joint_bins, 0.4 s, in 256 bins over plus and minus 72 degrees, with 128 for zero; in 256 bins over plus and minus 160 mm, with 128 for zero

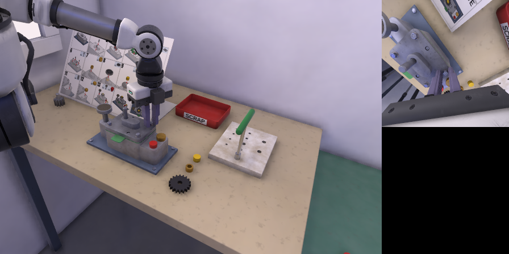R joints -65 103 99 127 84 75 -127, 621 20 98, 0 -1 -100, 92 -40 0, 16. Torso joints 676. Base. Camera 124 -336 517, 74 34 -58, 46 -88 7

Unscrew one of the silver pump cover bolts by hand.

128 127 127 128 128 130 175 37 128 128 128 128
